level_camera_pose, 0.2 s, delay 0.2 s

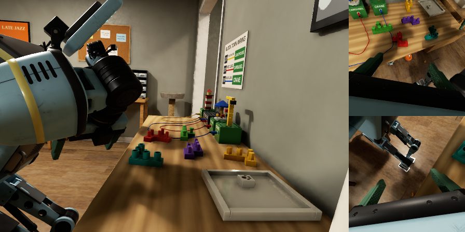R -198 164 480, -47 75 47, 71 0 71, 110. L -278 5 1046, 60 69 -40, -56 0 -83, 110. Base. Camera 269, 1 16 99, 100 -6 0
R451541370453575547571500571110 L431501512560569460444500417110 B500500500

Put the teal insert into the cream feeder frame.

B497457642
